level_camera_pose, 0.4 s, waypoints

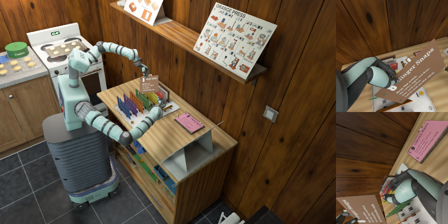R -25 1138 1475, -30 -20 93, 64 68 35, 18, tips 13 24 104, 17 55 105, 3 55 105. L -140 1077 1660, 14 80 -58, -65 -37 -66, 0, tips 13 -35 104, 19 -44 105, 3 -44 105. Base. Camera 1391, 2 65 76, 100 -3 0
R494784619470480593564568535018t500500500i500500500m500500500 L465769665514580442435463434000t500500500i500500500m500500500 B500500500

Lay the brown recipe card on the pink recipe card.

R488780622458480589566561545018 L468769659521562424440447441000t503474486i497518491m501510495
